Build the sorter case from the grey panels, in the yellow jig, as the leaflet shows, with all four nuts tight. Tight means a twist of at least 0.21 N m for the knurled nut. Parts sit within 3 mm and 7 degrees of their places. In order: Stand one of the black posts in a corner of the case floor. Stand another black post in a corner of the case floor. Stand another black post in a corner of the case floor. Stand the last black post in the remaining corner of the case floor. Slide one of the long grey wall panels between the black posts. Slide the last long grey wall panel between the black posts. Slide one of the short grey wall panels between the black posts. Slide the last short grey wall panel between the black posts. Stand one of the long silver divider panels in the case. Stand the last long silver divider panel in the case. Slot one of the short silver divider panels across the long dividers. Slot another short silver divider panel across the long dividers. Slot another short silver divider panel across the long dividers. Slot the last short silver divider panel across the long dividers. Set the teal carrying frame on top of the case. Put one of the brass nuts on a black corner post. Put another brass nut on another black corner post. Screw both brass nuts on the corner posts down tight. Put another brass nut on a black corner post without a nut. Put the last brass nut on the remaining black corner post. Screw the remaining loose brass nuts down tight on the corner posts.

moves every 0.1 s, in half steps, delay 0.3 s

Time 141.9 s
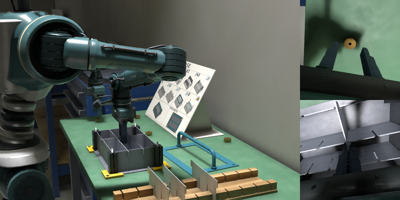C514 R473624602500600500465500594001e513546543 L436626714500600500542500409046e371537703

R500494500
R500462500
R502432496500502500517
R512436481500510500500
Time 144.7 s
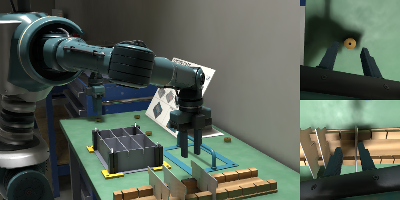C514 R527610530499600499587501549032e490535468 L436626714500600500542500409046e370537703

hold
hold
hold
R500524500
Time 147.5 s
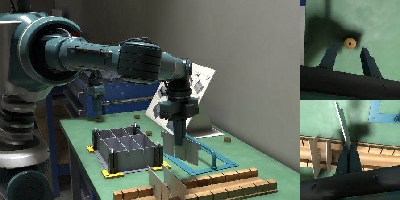C514 R517605544500600499574501567001e495534473 L436626714500600500542500409046e370537703

R448480574500464500500
R445482576501464501500
R446488575500462500500
R448492574500462500500
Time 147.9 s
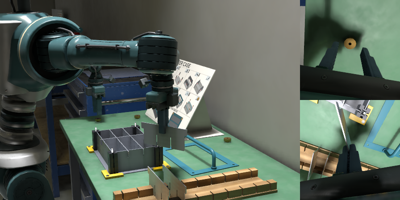C514 R506601560500600499552501585001e504532485 L436626714500600500542500409046e370537703

R446494575501464501500e528490594
R448496577501464501500
R449498575500464500500
R448502577500464500500
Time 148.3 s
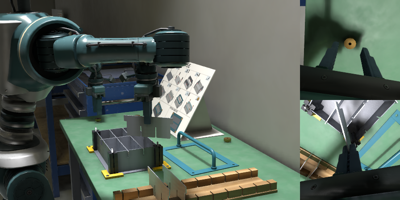C514 R494598577500600499526501597001e512531503 L436626714500600500542500409046e370537703

R449504575500464500500
R448506577500462500500
R448506577503462500500
R449506572503464500500
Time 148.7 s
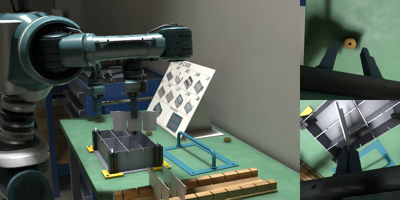C514 R483598593500600499499501600001e516530525 L436626714500600500542500409046e370537703

R460504557501472499500
R471502542501480499500
R486500521
R497498505500498500500
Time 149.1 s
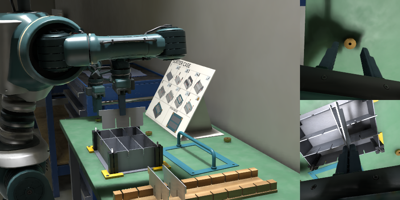C514 R472600609501600499472501596001e514532546 L436626714500600500542500409046e370537703

hold
hold
R500514500
R500530500
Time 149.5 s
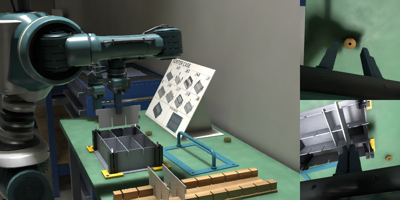C514 R469600613501600499466501594001e511533553 L436626714500600500542500409046e370537703

R500530500
R500522500
R500518500
R500522500
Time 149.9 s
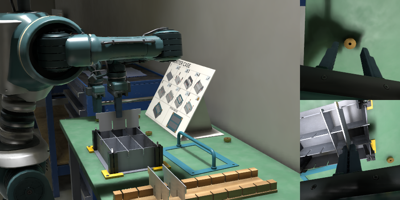C514 R469603613501600499466501594001e511535553 L436626714500600500542500409046e370537703

R500530500e500512500
R500536500e497514505
R500540500e499520501
R499540499e497522503
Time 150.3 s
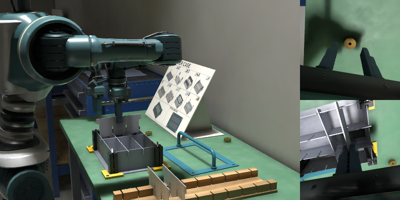C514 R469608614501600500466501594001e511537553 L436626714500600500542500409046e370537703

R500538500e497520503
R500536500e497518503
R500528500
R500516500
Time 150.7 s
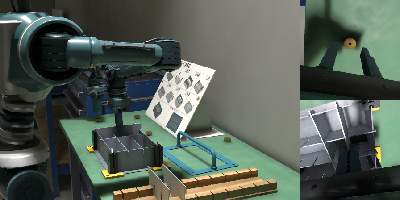C514 R469618613501600500466501594001e510542554 L436626714500600500542500409046e370537703

R500508500
hold
R500500500
hold
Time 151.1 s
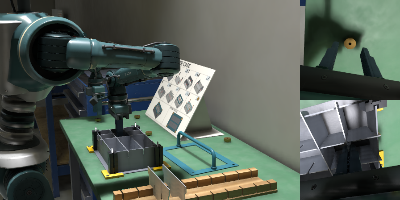C514 R469623613501600500466501594001e510545555 L436626714500600500542500409046e370537703

R500500500500500500514
hold
hold
hold
R500496500
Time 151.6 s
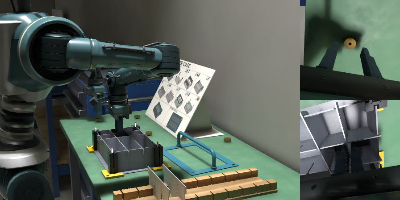C514 R469623613501600499466501594011e510545555 L436626714500600500542500409046e370537703

R500466500
R502436496500502500517
R510440478500510500500
R519462456500518500500
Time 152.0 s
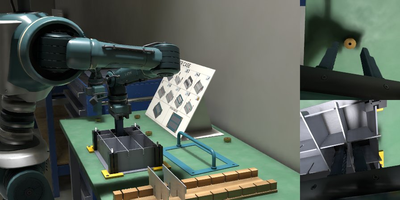C514 R469622613501600499466501594015e510545555 L436626714500600500542500409046e370537703

R527484438501528501500
R534496424500534500500
R537500418500538500500
R535502420500538500500
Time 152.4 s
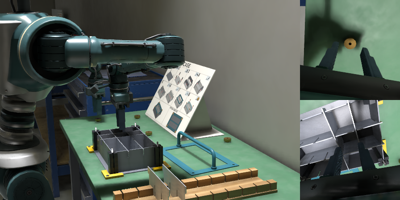C514 R472611607501600500475500597032e513538549 L436626714500600500542500409046e370537703

R537502418499538501500
R536502417499536501500
R536498417500536500500e487490399
R535496420500536500500e480488397
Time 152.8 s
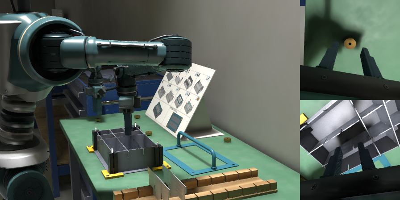C514 R480611590501600500503500600032e516538529 L436626714500600500542500409046e370537703

R535498420500536500500e471490399
R536498417499538501500
R536498417499538501500
R535498420499536499500
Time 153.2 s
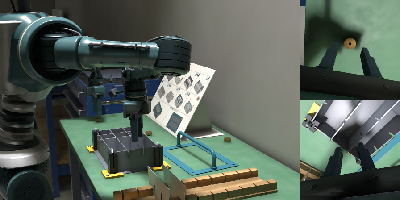C514 R486611574500600500527499596032e513536506 L436625714500600500542500409046e370537703

R535500420499536499500
R537500418500538500500
R537500418500538500500
R535500420499536501500
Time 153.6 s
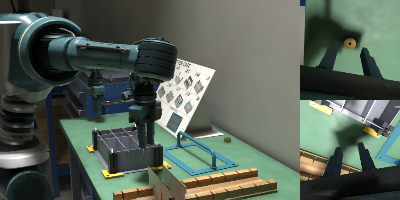C514 R495611554500600500556500583032e503535484 L436626714500600500542500409046e370537703

R535502420499536501500
R537502418499536499500
R536500417499536499500
R532500422499536501500
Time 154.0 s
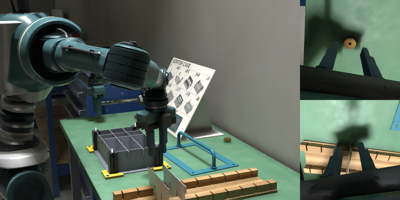C514 R503611536499600500577500564032e488536467 L436626714500600500542500409046e370537703

R527500438499530501500
R521500457500520500500
R511500477500510500500
hold
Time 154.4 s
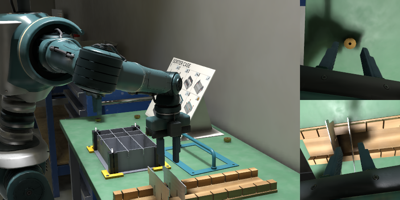C514 R510611519499600500591501541032e474535458 L436626714500600500542500409046e370537703

hold
R500500500499500499500
hold
hold
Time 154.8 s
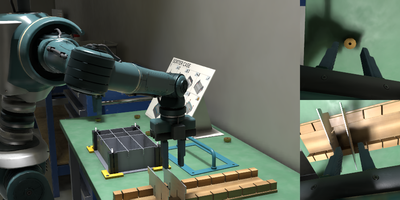C514 R512611515499600500594501535032e470535456 L436626714500600500542500409046e370537703

R501524501
R500546503500500500483
R500552500
R500546500
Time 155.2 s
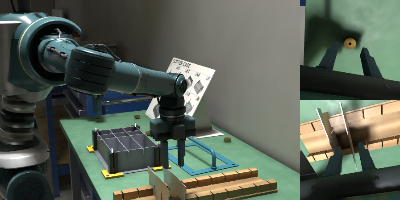C514 R512611515500600499594500535032e470535456 L436626714500600500542500409046e370537703

R500528500
hold
R500500500
R500500500500500500485
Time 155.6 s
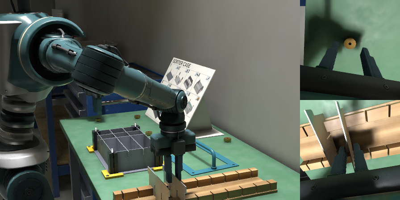C514 R512622515499600499594501535015e474536458 L436626714500600500542500409046e370537703

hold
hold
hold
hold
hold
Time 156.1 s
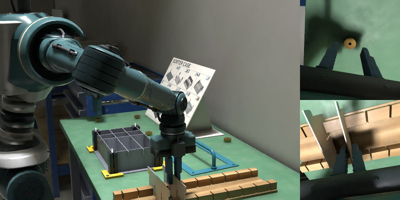C514 R512622515500600499594501535006e475536458 L436626714500600500542500409046e370537703

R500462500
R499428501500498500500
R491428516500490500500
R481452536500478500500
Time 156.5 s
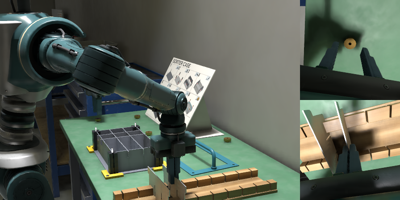C514 R512622515500600499594501535001e475536458 L436626714500600500542500409046e370537703

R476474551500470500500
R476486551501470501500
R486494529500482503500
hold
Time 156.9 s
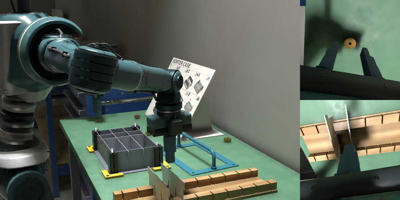C514 R510608520500600500589500545000e472535457 L436626714500600500542500409046e370537703

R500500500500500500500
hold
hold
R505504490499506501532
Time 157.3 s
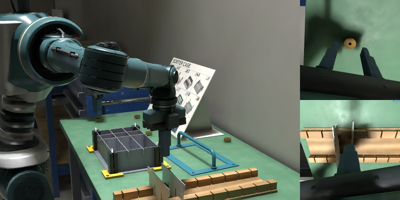C514 R507607525499600499584501555000e477535459 L436626714500600500542500409046e370537703

R510508481499514501500
R514514474500522503500
R519516470498524504500
R516512473498522504500
R511508479499516501500
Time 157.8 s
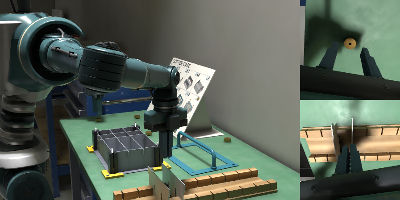C514 R508608523499600499586502550008e476535458 L436626714500600500542500409046e370537703

R506504489
R503502497500502500500
hold
hold
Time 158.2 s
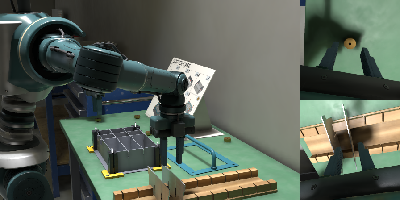C514 R511610518496600499593504537032e474535458 L436626714500600500542500409046e370537703

R499524501
R499546501500500500484
R500554500
R500546500
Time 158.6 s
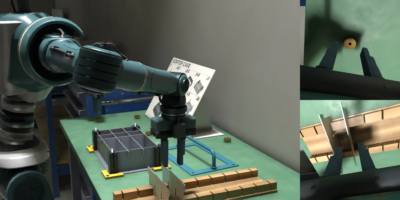C514 R512611517496600498594504535032e474535458 L436626714500600500542500409046e370537703

R500528500
hold
hold
R500498500500500500484
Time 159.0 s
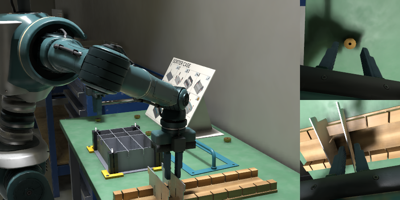C514 R512621517496600498594504535016e478536459 L436626714500600500542500409046e370537703

hold
R500500500
hold
hold
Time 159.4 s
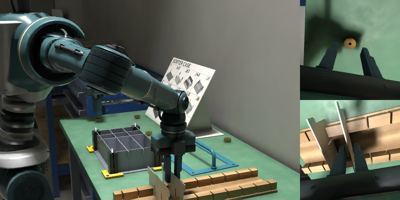C514 R512622517496600498594504535016e478536460 L436626714500600500542500409046e370537703

hold
R500462500
R499428501500498500500
R491426516500488500500
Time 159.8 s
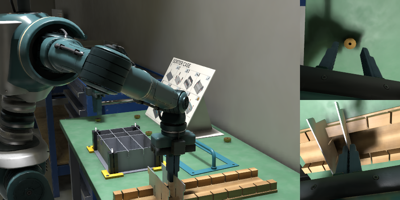C514 R512622517496600499594504535002e478536460 L436626714500600500542500409046e370537703

R484444533500478500500
R481460544500470500500
R476472551501466499500
R474478555501464499500
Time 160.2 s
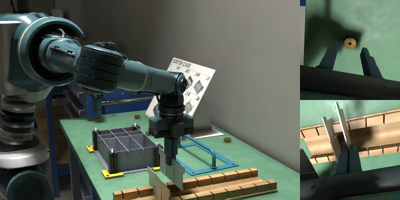C514 R510609520497600498591504541001e475535458 L436625714500600500542500409046e370537703

R474482555500464500500
R473486557501462501500
R473486559503462500500
R471488561501464499500e550496541
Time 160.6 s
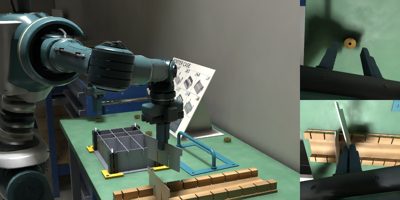C514 R505603531498600498578503563001e480535461 L436626714500600500542500409046e370537703

R471490561500464500500e555494550
R473492562501464501500e552496552
R471492564503464500500e549500558
R471490564501464499500e550496562
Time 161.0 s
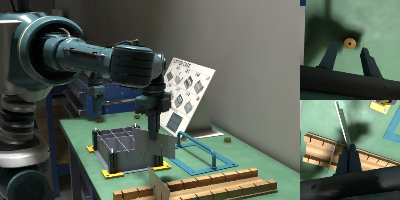C514 R499601544498600498557502582001e490535469 L436625714500600500542500409046e370537703

R470494562501464499500
R471496564500464500500
R471496564500464500500
R471496564500464500500
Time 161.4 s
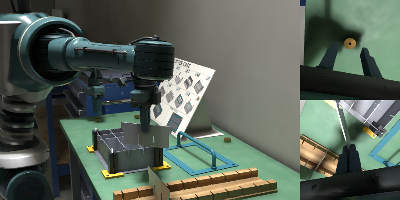C514 R493599558499600499533502594001e502535482 L436626714500600500542500409046e370537703

R470498562503462500500
R470500562503462500500
R470502562501464499500
R470504562500464500500e514500587
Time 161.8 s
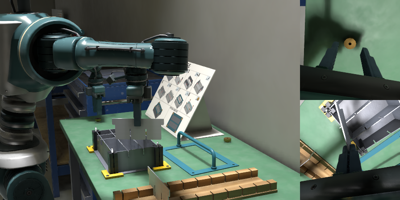C514 R487598572499600498505502600001e511535499 L436626714500600500542500409046e370537703

R470506559500466500500e510500577
R475504547500472500500e505502560
R483504532500480500500e502502541
R493502517e500500521
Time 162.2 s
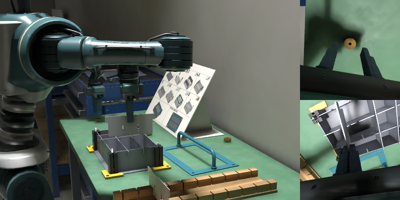C514 R481599583500600499481501598001e515536517 L436626714500600500542500409046e370537703

R497500505
R500498500503500500500
hold
hold
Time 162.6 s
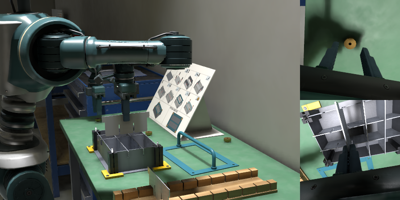C514 R477600591500600499466501594001e516536528 L436626714500600500542500409046e370537703

R500514500
R500528500
R500528500
R500522500
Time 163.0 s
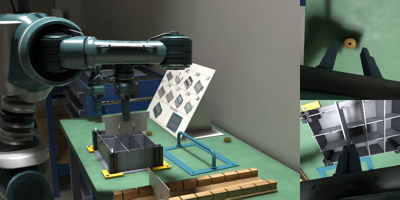C514 R477600591500600500466500594001e516536527 L436626714500600500542500409046e370537703

R500520500
R500522500
R500528500
R500536500
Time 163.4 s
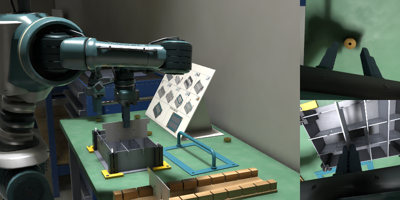C514 R477606591500600500466500594001e516539527 L436626714500600500542500409046e370537703

R500540500
R500540500
R500538500
R500536500
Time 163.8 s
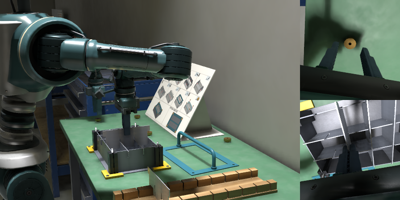C514 R477613591500600500466500594001e515543528 L436626714500600500542500409046e370537703

R500528500
R500516500
R500506500
hold
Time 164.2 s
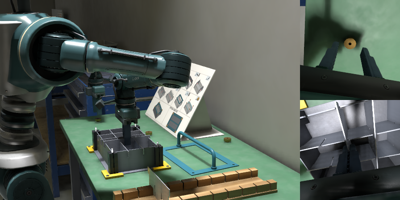C514 R477622591500600500466500594001e515548528 L436626714500600500542500409046e370537703

hold
R500500500500500500514
hold
hold
hold
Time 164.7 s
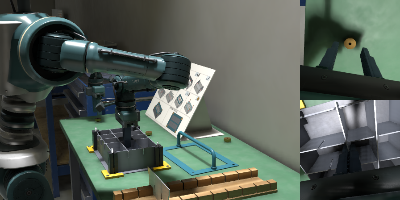C514 R477623591500600500466500594001e514549528 L436626714500600500542500409046e370537703

R500482500
R500448500
R502436490500506500517
R507452472500516500500
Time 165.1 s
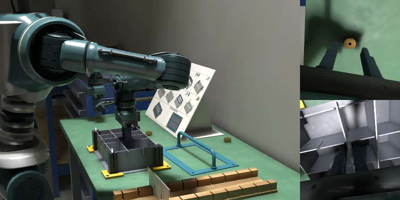C514 R477623591500600500466500594015e514549528 L436626714500600500542500409046e370537703

R512474454499524501500e500480449
R519490440499532501500e495484435
R520498436500536500500
R521502433500536500500
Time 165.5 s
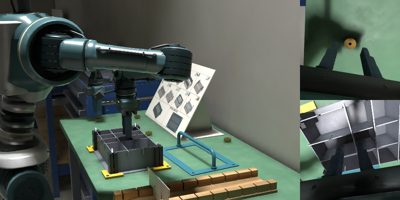C514 R477612588500600500471500596028e515543524 L436626714500600500542500409046e370537703

R521502433500536500500
R522500435499538499500
R522496435499538499500
R522494435499536501500
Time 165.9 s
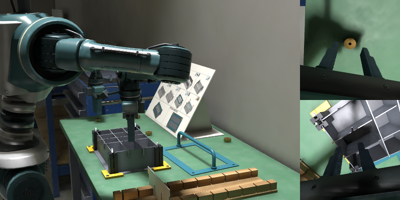C514 R482611573499600500500500600032e513541508 L436626714500600500542500409046e370537703

R523496436499536501500
R522496437500536500500
R522496435500538500500
R522498435499538499500
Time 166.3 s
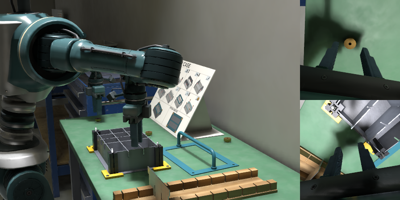C514 R487610560500600500524500597032e506540489 L436626714500600500542500409046e370537703

R520502436499536499500
R520502436500536500500
R519502434500536500500
R519502434499536501500
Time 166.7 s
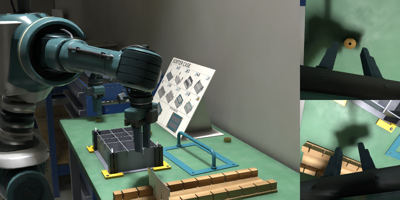C514 R492610544500600500554500584032e494538473 L436626714500600500542500409046e370537703

R521502433499538501500
R521502433500538500500
R519502434500536500500
R519500434499536499500e442496474
